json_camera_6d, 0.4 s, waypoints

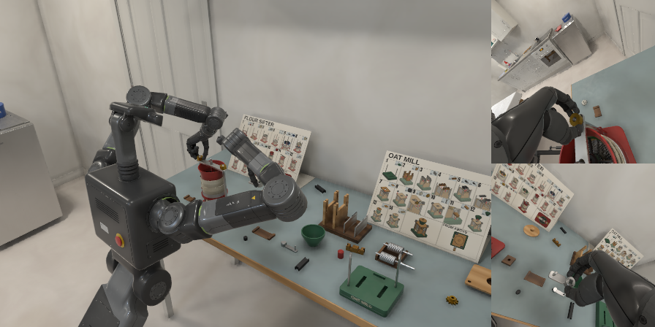R 49 65 1421, 6 89 45, 73 -35 59, 15, tips 15 32 124, 24 62 125, 7 62 125, -10 43 56, -22 42 51. L -196 -31 1723, 4 88 48, 91 17 -39, 21, tips 15 -28 124, 24 -63 126, 6 -64 126, -10 -40 65, -21 -39 58. Base. Camera 991, -6 -89 -46
{"right": {"position": [0.049, 0.065, 1.421], "rotation": [-0.685, -0.292, 0.667, 0.725, -0.353, 0.591], "gripper": 0.015, "thumb": [0.015, 0.032, 0.124], "index": [0.024, 0.062, 0.125], "middle": [0.007, 0.062, 0.125], "ring": [-0.010, 0.043, 0.056], "little": [-0.022, 0.042, 0.051]}, "left": {"position": [-0.196, -0.031, 1.723], "rotation": [0.421, -0.450, 0.788, 0.906, 0.167, -0.389], "gripper": 0.021, "thumb": [0.015, -0.028, 0.124], "index": [0.024, -0.063, 0.126], "middle": [0.006, -0.064, 0.126], "ring": [-0.010, -0.040, 0.065], "little": [-0.021, -0.039, 0.058]}, "base": [0.000, 0.000, 0.000]}

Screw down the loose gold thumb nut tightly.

{"right": {"position": [0.049, 0.065, 1.420], "rotation": [-0.685, -0.292, 0.667, 0.725, -0.353, 0.591], "gripper": 0.000, "thumb": [0.017, 0.044, 0.121], "index": [0.022, 0.056, 0.123], "middle": [0.006, 0.056, 0.123], "ring": [-0.010, 0.043, 0.055], "little": [-0.022, 0.042, 0.051]}, "left": {"position": [-0.196, -0.032, 1.723], "rotation": [0.627, -0.400, 0.668, 0.778, 0.272, -0.567], "gripper": 0.005, "thumb": [0.016, -0.040, 0.121], "index": [0.023, -0.056, 0.124], "middle": [0.006, -0.058, 0.123], "ring": [-0.010, -0.040, 0.061], "little": [-0.021, -0.040, 0.055]}, "base": [0.000, 0.000, 0.000]}
